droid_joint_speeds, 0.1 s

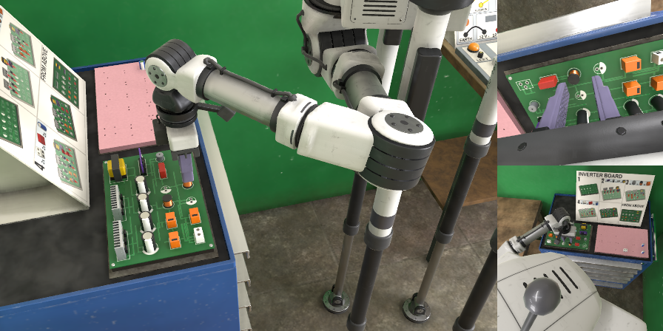R joints -107 98 78 133 -104 -94 -47, 505 215 1034, 0 1 -100, -32 95 1, 32. Torso joints 690. Base. Camera 308 914 1732, 8 -71 -70, -100 -10 -2

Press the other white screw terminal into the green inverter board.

[0.53, 0.12, 0.03, 0.15, -0.07, 0.15, -0.68, 0.71, 0.000, 0.000, 0.000, 0.00]
